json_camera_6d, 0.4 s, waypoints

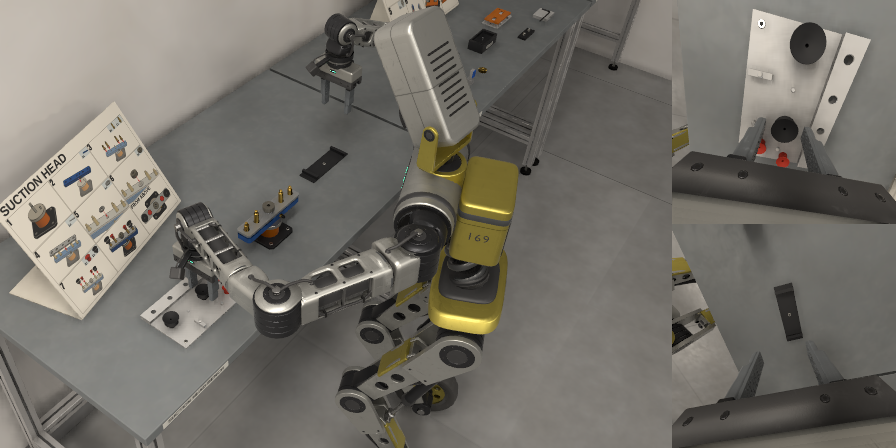R 1 -308 1867, -5 73 69, -81 -43 40, 60. L -294 142 1613, -5 72 69, -81 -43 39, 50. Base. Camera 2118, 5 -72 -69
{"right": {"position": [0.001, -0.308, 1.867], "rotation": [-0.587, 0.535, -0.607, -0.808, -0.433, 0.400], "gripper": 0.060}, "left": {"position": [-0.294, 0.142, 1.613], "rotation": [-0.578, 0.547, -0.605, -0.815, -0.429, 0.391], "gripper": 0.050}, "base": [0.000, 0.000, 0.000]}

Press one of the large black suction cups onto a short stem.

{"right": {"position": [0.001, -0.308, 1.867], "rotation": [-0.587, 0.535, -0.607, -0.808, -0.433, 0.400], "gripper": 0.060}, "left": {"position": [-0.294, 0.145, 1.616], "rotation": [-0.578, 0.546, -0.606, -0.814, -0.429, 0.390], "gripper": 0.050}, "base": [0.000, 0.000, 0.000]}
